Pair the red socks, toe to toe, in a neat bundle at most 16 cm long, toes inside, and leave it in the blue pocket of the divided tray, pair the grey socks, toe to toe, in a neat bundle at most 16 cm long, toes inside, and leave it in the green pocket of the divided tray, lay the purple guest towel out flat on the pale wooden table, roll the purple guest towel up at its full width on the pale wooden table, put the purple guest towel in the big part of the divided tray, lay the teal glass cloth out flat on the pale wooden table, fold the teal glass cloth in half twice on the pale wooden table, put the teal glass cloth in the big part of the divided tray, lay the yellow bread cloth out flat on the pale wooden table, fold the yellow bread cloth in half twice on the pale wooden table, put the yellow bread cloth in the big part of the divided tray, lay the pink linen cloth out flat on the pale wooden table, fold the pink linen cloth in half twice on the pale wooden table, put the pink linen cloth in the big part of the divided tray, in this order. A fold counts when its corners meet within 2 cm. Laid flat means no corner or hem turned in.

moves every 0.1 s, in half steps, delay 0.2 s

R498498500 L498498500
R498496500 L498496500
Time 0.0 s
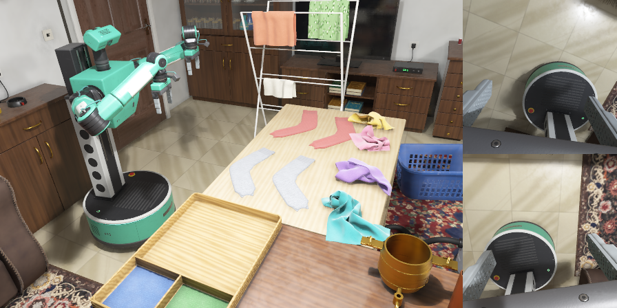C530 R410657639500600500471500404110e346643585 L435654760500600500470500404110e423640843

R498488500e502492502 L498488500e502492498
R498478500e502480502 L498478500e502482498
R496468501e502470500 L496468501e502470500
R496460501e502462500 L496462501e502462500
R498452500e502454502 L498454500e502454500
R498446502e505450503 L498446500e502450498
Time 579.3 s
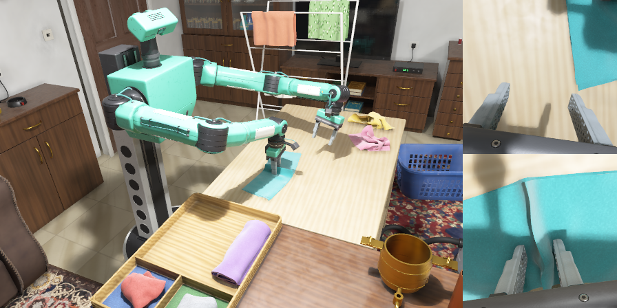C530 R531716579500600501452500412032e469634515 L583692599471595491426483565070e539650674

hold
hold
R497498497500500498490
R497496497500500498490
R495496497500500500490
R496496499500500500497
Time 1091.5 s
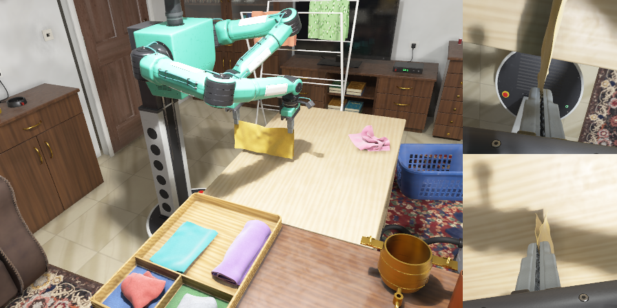C530 R549679598503600506451507413002e477603538 L492679631503600506451506413002e556578674

hold
hold
hold
hold
hold
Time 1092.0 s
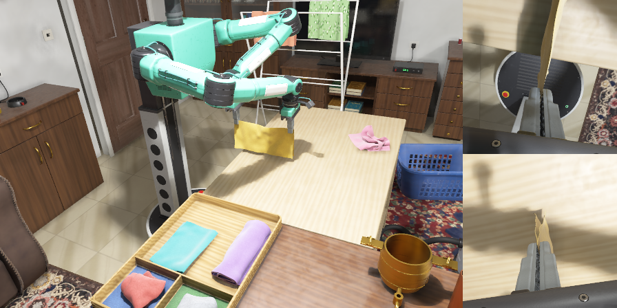C530 R549679598503600506451507413002e477603538 L492679631503600506451506413002e556578674

hold
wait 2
R497506497502500498500 L495506497502498498500
R496514493503500495500 L494512491503498495500
R493522487507498494500 L490520484507500494500
R492526483509498494500 L490526480509500494500
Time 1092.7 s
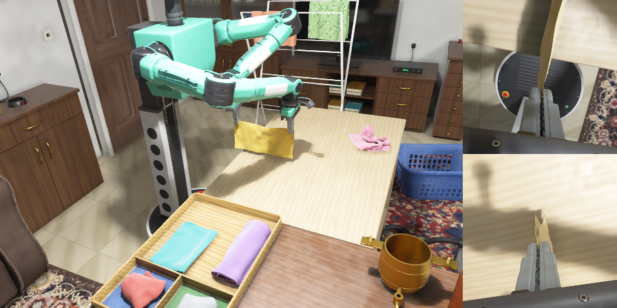C530 R549680598504600507452508413002e476604537 L491680631504600507452508413002e555579672

R488530482509500494500 L488530480511500494500
R486530481511500494500 L486532483511500494500
R485530479511500494500 L484530481511500494500
R486532474512500491500 L483532477511500494500
R484534475512500491500 L482532471511500494500
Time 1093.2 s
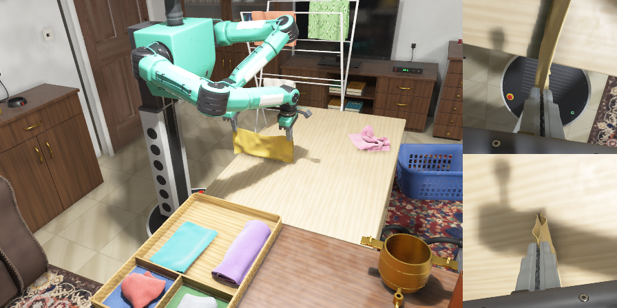C530 R547687593509598515453518414002e469610531 L489687626509598515453518414002e549586659

R482534471513500493500 L484534471512500491500
R480532472513500493500 L481532469512500491500
R481530469513500493500e474518485 L481530469511500494500e465544460
R482528471511500494500e461524480 L482530471511500494500e473560471
R484524473511500494500 L484530473511500494500e477572480
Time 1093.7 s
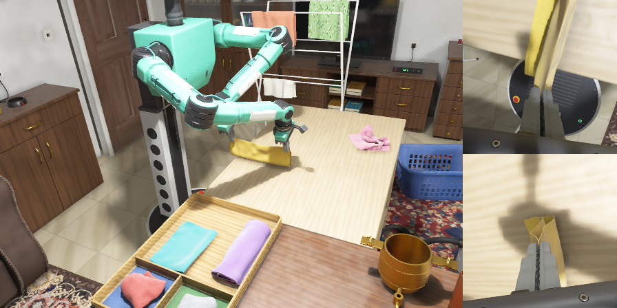C530 R542696586515595526454530416002e458616524 L484696618515595526454530416002e539595647

R482528471511500494500 L484528473511500494500e476574485
R483526469509502494500 L484526473509500494500e475568487
R482528471509502496500 L482528475507500494500e473568487
R482526473509500496500 L480528476507502494500e469568488
R484526473509500494500 L482526473507500494500e465566489
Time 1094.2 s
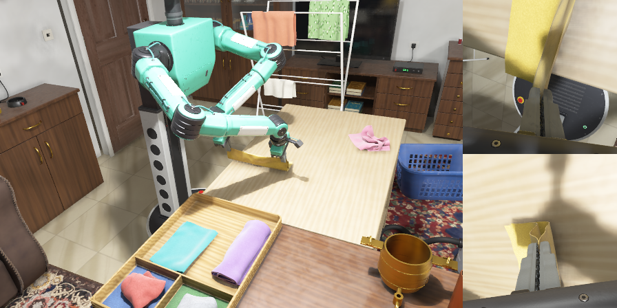C530 R538704577520592535456540420002e448622520 L480704610520591535457541420002e532613642

R486526472509500494500 L486526472509500494500e463562489
R484528473509500494500 L486528472509500494500e459560488
R484524475507500494500 L486526474507500494500e456544485
R488518480507500496500 L488520480505500497500
R489514486505500497500 L489514486505502497500
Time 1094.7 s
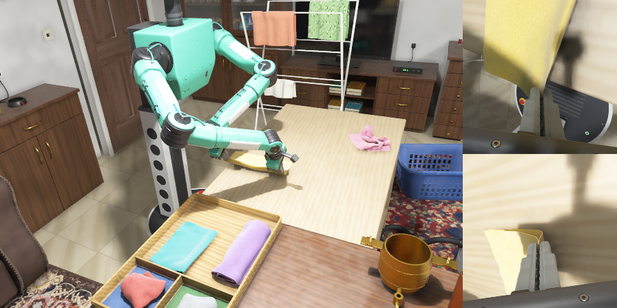C530 R534711570524587542458549423002e439628518 L476711602524587543458549423002e522628639

hold
R498500498 L498500498
hold
hold
hold
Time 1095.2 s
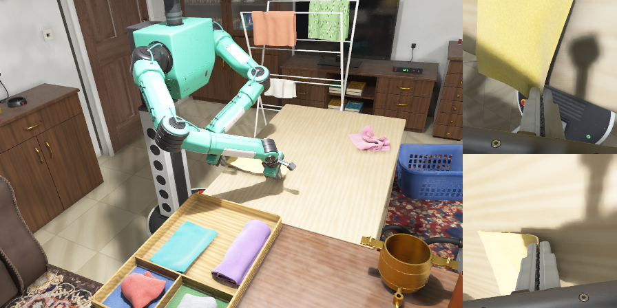C530 R532714567526586545459552425002e437629518 L474714599526585545459552425002e518629637

hold
hold
R499492504500500502515 L498492502500500500515
R498486502499500504525 L496486501498498502525
R491480488490500508500 L491480486488498509500
R484474475480500512509 L484474473478500513509
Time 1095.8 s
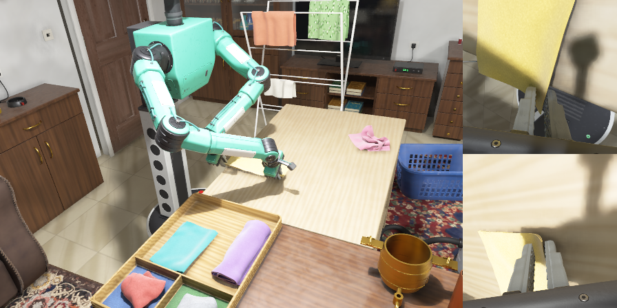C530 R532713567525586545458551425027e437628518 L474713599525586545459551425027e519629637

R488458482476500513500 L488458480476500513500
R495442497476500513508 L493442495476500511508
R503430512478500513500 L502430510478502513500
R508426517480502512500 L508424517483504514500e559458535
R511432522484506514500 L518430525487508517500
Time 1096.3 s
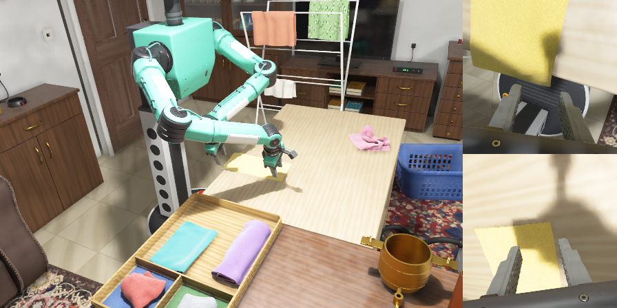C530 R531701563515595528454532417044e442617516 L472701596515595527454531417044e529623642

R512442526489510517500 L526442535490512521500
R518452535492512518500 L539454547491516524500
R523460540491514516500 L547464555490516522500
R522474536493510514500 L544476554494512518500
R514484528494508509500 L534488544497510513500
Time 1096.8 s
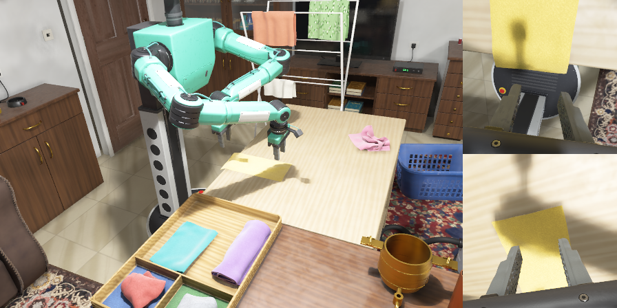C530 R535687571503599517443516419044e454609520 L480687605499599516441512420044e546616659

R505494515497504505500 L518496525498506509500
hold
hold
R498498500500500500500
R498496500 L500498502
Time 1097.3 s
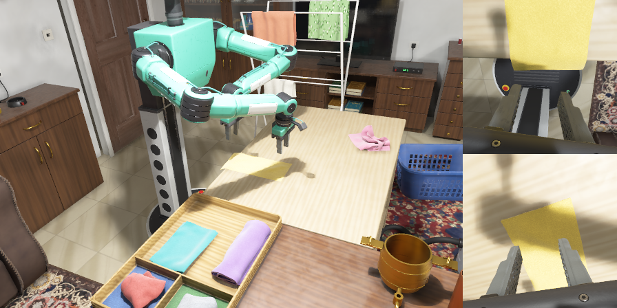C530 R537686574499599514440511421044e459608523 L485685610493599513437506423044e552617669

R495494497502504498500 L508494509501506496500
R488490492503510493504 L515490515502514491504
R483484485504518489500 L526486525502522489500
R477478480505522487500e453488471 L535482531501528485500e515460511
R479478478505522487500 L542478534503530483500
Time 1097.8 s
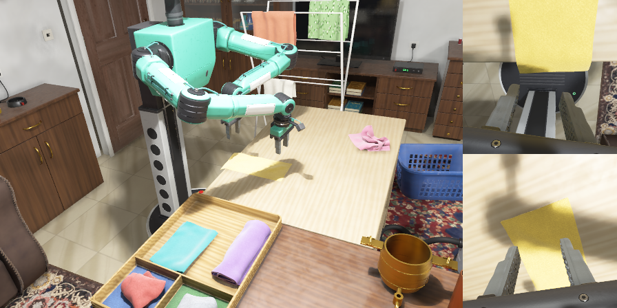C530 R535684572504599516435515426048e454607520 L488684613499599515430510429048e553613669

R481478477505522487500 L544474532503530483500
R481476479505524487500 L544474532503530485500
R479474480507524484500 L543476530503530485500
R480476484507524484500 L540478526503532483500
R480480484505524487500 L535480521503532483500
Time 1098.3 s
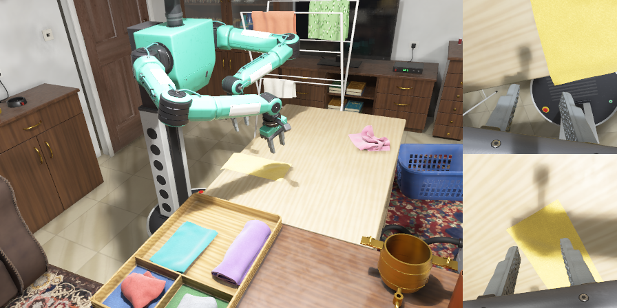C530 R530678566521596518424527442048e439605512 L499678621517597514416522450048e557602673

R483478487505522487500 L536480517503530483500
R483478489507522486505 L534480513503530485505
R484480493507522486500 L533480509503530485500
R485482497505524487497 L530482506503530483500e500460500
R488482501505522485500 L527482500500532482497
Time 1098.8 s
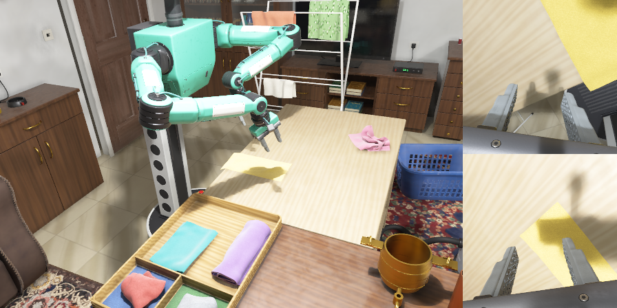C530 R525673562536591518418540460053e426605508 L509673624534594509410535476053e558593675

R490482502503520487500 L523482495498530482500
R491486506501518487500 L525486491496528482500
R493484508501514487500 L526484488494528481500
R491484508501512487500 L524486489492528481500
R489482506501514487500 L522484487490528482500
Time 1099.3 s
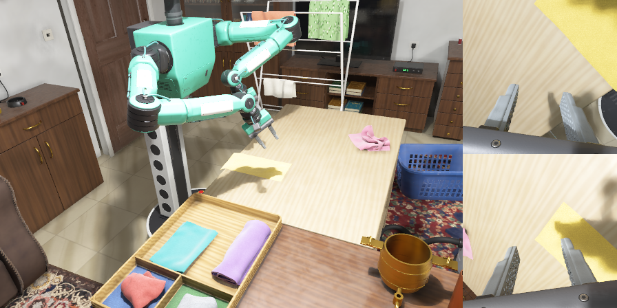C530 R523669562550586513418551476050e418605507 L516669622550587496413550499050e557585674

R488484509502514489500 L522484487490528482500
R488484511500514490500 L522482487491528479500
R490486508499514488500 L524484489491528479500
R488486509501514487500 L522486487492528481500
R488486509501512487500 L519486486492528481500e497476507
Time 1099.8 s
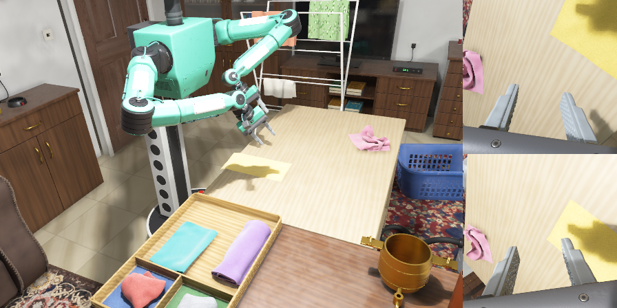C530 R520666564560580507421560486050e413607507 L522666618560576476425564515050e556579675

R488484511501512487504 L519486486491528479504e497476505
R488486511499514488500 L519486486490528480500e498478509
R488486511500514490500 L518486488490528482500
R488488513502514489497 L520488488492528481497
R488488511501514487500 L519488486492528481500
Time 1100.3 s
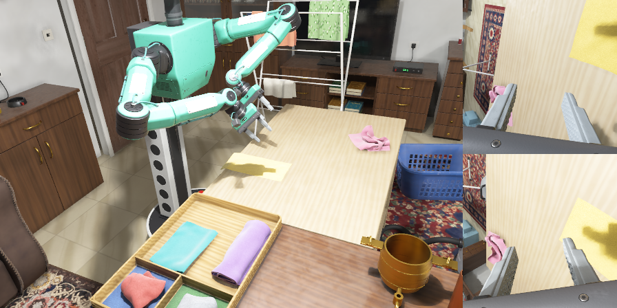C530 R517663565568573500427568496054e409611507 L527663614563562454443578527054e556573677

R486490511499512488500e494510501 L519488484492528481500e511502524
R486490511499512488500e497510503 L519488484490528482500e519518539
R488488511501514487500e498514502 L520490488490528482500e523530550
R488490513502514489500 L518492490492526481500e524532554
R490490510500510490504 L516490490492522483500e518526547
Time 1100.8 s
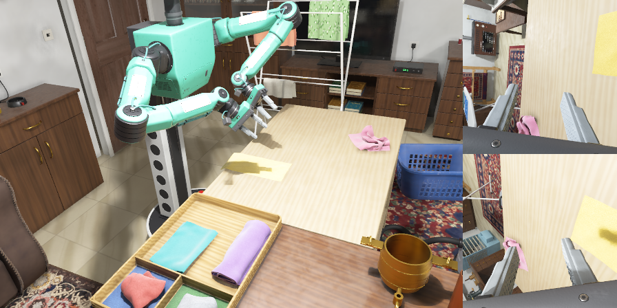C530 R514660568575565492435576505051e408614508 L533660609558548435464588532051e559575685

R492492510500508492500 L510494492494516489504e511520534
R495496505501504496497 L503498495497510495500e506512519
L500498500500504498497
hold
hold
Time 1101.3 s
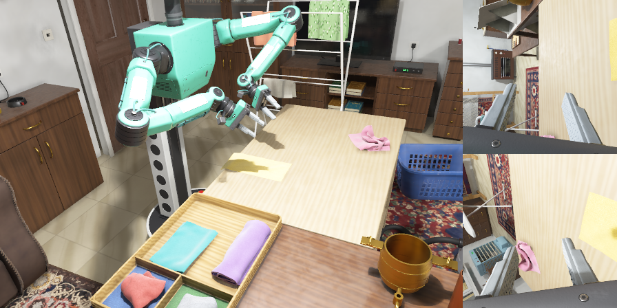C530 R512659569578561488439579510052e407616508 L535659607554540426476591533054e562579692

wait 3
B499500500
B493500500
B481500500
B467500500
B454499500
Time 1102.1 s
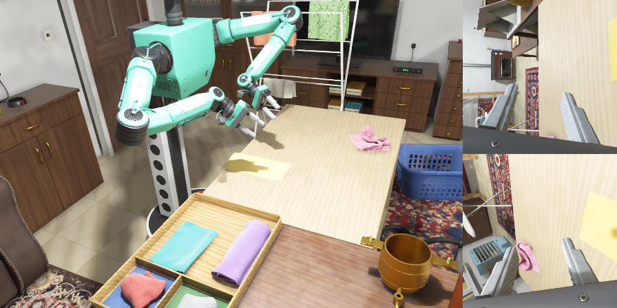C530 R512659570578562488439579510052e405616510 L534659607553541426476591533052e559579694

B445499500
B438499500
B435499500
L504500501 B435499500
R500498502 B439499501
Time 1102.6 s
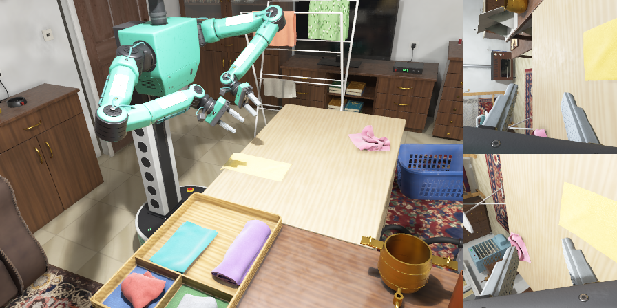C530 R487659583578561488439579510052e379616523 L510659621554541426476591533052e534579707

B447499500
B457500500
B470500500
B484500500
hold
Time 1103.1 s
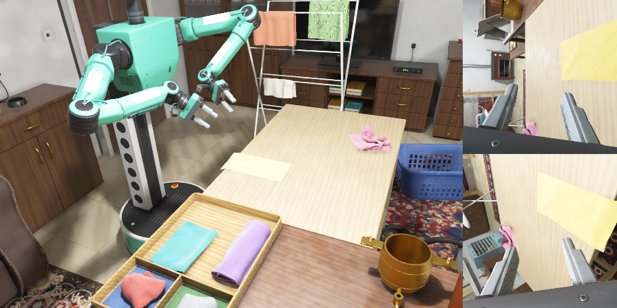C530 R463658596578561488440579510052e358616535 L486659634554540426476591533052e512579720

hold
hold
hold
hold
hold
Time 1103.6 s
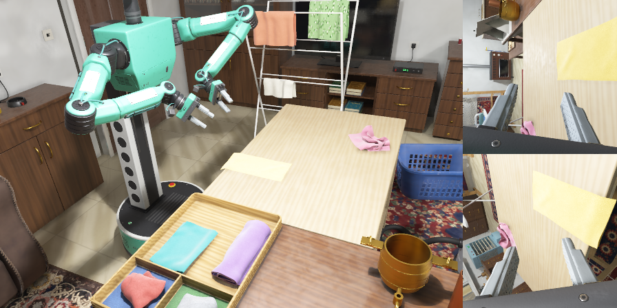C530 R462659597578562488439579510052e356616536 L485659635554541426476591533052e511579720

hold
hold
R498500502 L498502502
R498508502e502510500 L498508502e500510502
R498520502e502522500 L498518502e500522502
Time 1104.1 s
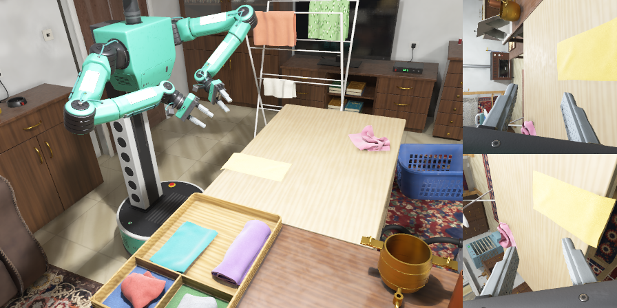C530 R462659597578561488439579510052e356616536 L484659635554541426476591533052e511579720

R498530502e502534500 L498530502e500532502
R498538502e502542500 L498540502e500540500
R498548502e502550502 L498550502e500550500
R498556502e502554502 L498556502e502558500
R501556504e502554502 L498556502e502558500
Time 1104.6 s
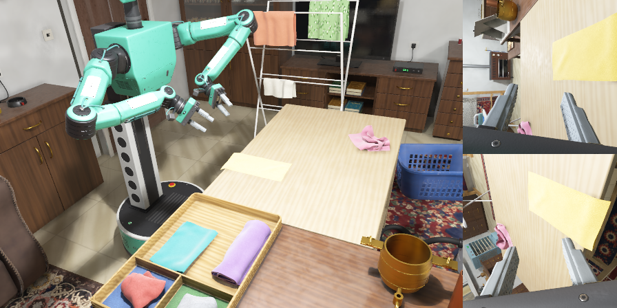C530 R461667597578561488439579510052e356625536 L484667635554541426476591533052e511588720

R499550504e502550502 L499550504e502552500
R498540502e502542500 L501540504e500542502
R498538500e502542500 L500538502e500540502
R498544502e502546500 L498544502e500546500
R498544502e502546500 L498544502e500546500
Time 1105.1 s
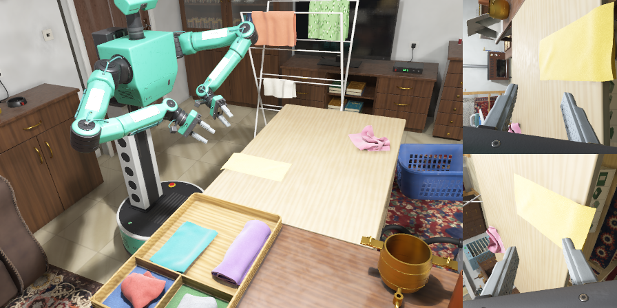C530 R461680597578561488439579510052e356638536 L484680635554541426476591533052e511601720

R500542502e502546500 L498544502e500546502
R500544502e502548500 L498546502e500548502
R498546502e502548502 L498546502e500548500
R498544502e502546500 L500542502e500544500
R498544502e502546500 L500544502e500546502
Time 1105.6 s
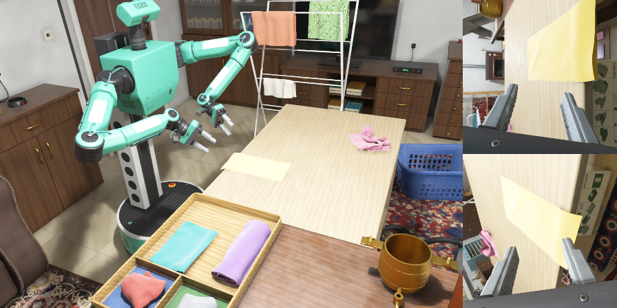C530 R461692597578561488439579510052e356650536 L484692635554541426476591533052e511613720

R498544502e502548500 L498546502e500548502
R498546502e502548500 L498546502e500548500
R500548502e502548500 L498546502e500548500
R500546502e502548500 L498546502e500548500
R498540502e502546500 L498542502e500544502
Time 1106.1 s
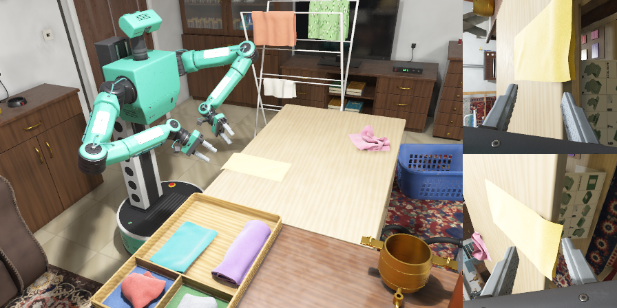C530 R461704597578561488439579510052e356662536 L484704635554541426476591533052e511625720

R498530502e502540500 L500532502e499534504
R498520502e502528500 L500520502e499522504
hold
hold
hold
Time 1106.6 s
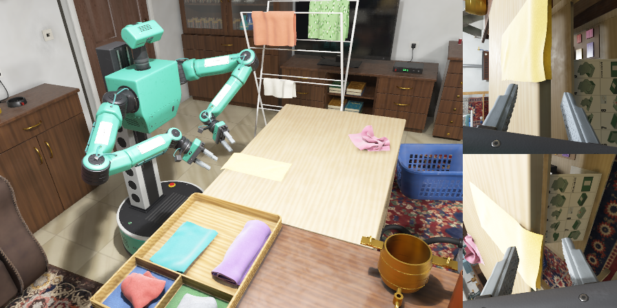C530 R461713597578561488439579510052e356671536 L484713635554541426476591533052e511633721

hold
R500500502
R500500502 L498500500
R505506503 L497504495e502512498
R513512505 L495508485e503526495
R524520507 L494514473e505542493
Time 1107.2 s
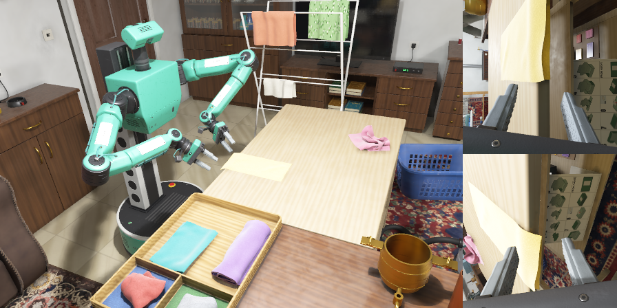C530 R462713597578561488439579510052e357671536 L484713635554541426476591533052e511633720

R530526508 L494518464e504554491
R534522507 L497516466e503550493
R533512503 L502508473500500498500e502536498
R533502501498500500500 L510502478e502518500
R531500500 L516500478
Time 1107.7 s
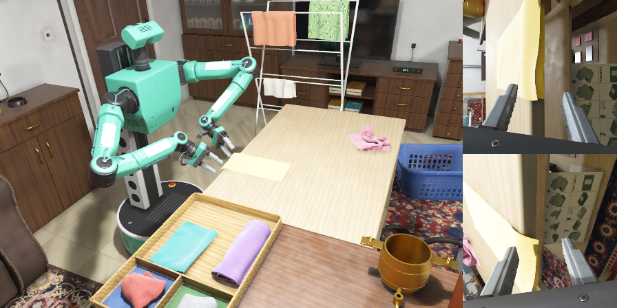C530 R469719598578561488439579510052e365675538 L483717627554541426476591533052e512644718

R530496498 L520496479
R526500497 L519502484
R522494495 L519498486
R514496497 L514500491
R508496498 L509498496
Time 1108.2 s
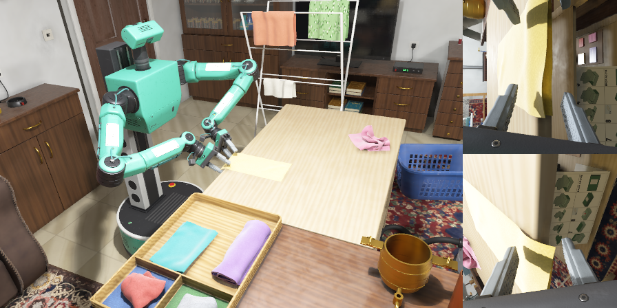C530 R477719597578562488439579509052e370675539 L488718621554540426477592533052e512645718

hold
hold
hold
L500496502
R497496503 L500494502
R497494503 L499490504500500502500
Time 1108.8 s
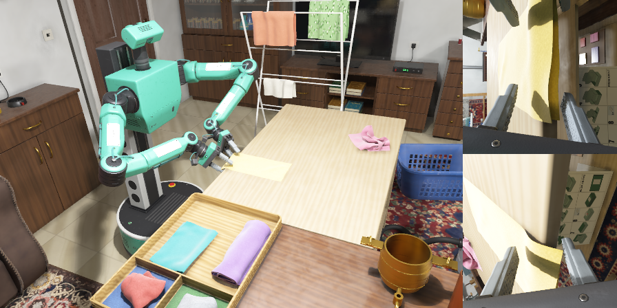C530 R478718597578562488439579509052e371674539 L490717620554540426477592533052e512645718

R497490505 L499486504
R497488505 L497484507
R497488505 L495486507
R496490501 L495488505e500486500
R496490501 L497488503
